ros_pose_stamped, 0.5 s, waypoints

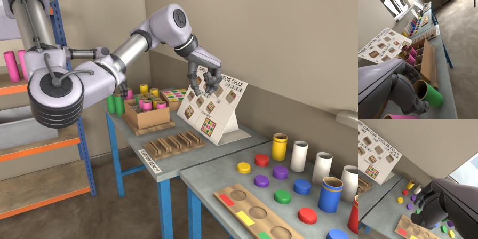R 438 -381 1133, 1 1 -100, 100 -1 1, 21, tips 15 29 124, 22 65 125, 5 65 125, -11 40 66, -27 37 60. L 378 427 899, 0 0 -100, -50 87 0, 54, tips 15 -12 125, 24 -81 126, 5 -81 126, -11 -40 66, -27 -38 59. Base. Camera 36 -1027 1374, 41 82 -40, 89 -46 -4
right_pose: {position: {x: 0.4379, y: -0.3806, z: 1.1334}, orientation: {x: -0.709, y: -0.705, z: -0.004, w: 0.000}}
right_gripper: {position: 0.0208}
right_thumb: {thumb_x: 0.0147, thumb_y: 0.0289, thumb_z: 0.1239}
right_index: {index_x: 0.0221, index_y: 0.0649, index_z: 0.1254}
right_middle: {middle_x: 0.0050, middle_y: 0.0646, middle_z: 0.1248}
right_ring: {ring_x: -0.0113, ring_y: 0.0399, ring_z: 0.0660}
right_little: {little_x: -0.0270, little_y: 0.0375, little_z: 0.0596}
left_pose: {position: {x: 0.3777, y: 0.4273, z: 0.8995}, orientation: {x: -0.256, y: 0.967, z: 0.000, w: 0.001}}
left_gripper: {position: 0.0536}
left_thumb: {thumb_x: 0.0147, thumb_y: -0.0123, thumb_z: 0.1247}
left_index: {index_x: 0.0236, index_y: -0.0813, index_z: 0.1256}
left_middle: {middle_x: 0.0050, middle_y: -0.0805, middle_z: 0.1259}
left_ring: {ring_x: -0.0113, ring_y: -0.0397, ring_z: 0.0656}
left_little: {little_x: -0.0271, little_y: -0.0379, little_z: 0.0591}
base: {forward: 0.0000, left: 0.0000, turn_left: 0.000}

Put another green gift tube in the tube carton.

right_gripper: {position: 0.0207}
right_thumb: {thumb_x: 0.0147, thumb_y: 0.0290, thumb_z: 0.1239}
right_index: {index_x: 0.0220, index_y: 0.0647, index_z: 0.1246}
right_middle: {middle_x: 0.0050, middle_y: 0.0646, middle_z: 0.1247}
right_ring: {ring_x: -0.0114, ring_y: 0.0399, ring_z: 0.0661}
right_little: {little_x: -0.0272, little_y: 0.0381, little_z: 0.0591}
left_pose: {position: {x: 0.3782, y: 0.4268, z: 0.8958}, orientation: {x: -0.257, y: 0.966, z: 0.000, w: 0.001}}
left_gripper: {position: 0.0311}
left_thumb: {thumb_x: 0.0156, thumb_y: -0.0220, thumb_z: 0.1235}
left_index: {index_x: 0.0231, index_y: -0.0724, index_z: 0.1247}
left_middle: {middle_x: 0.0050, middle_y: -0.0716, middle_z: 0.1243}
left_ring: {ring_x: -0.0116, ring_y: -0.0401, ring_z: 0.0653}
left_little: {little_x: -0.0273, little_y: -0.0378, little_z: 0.0585}
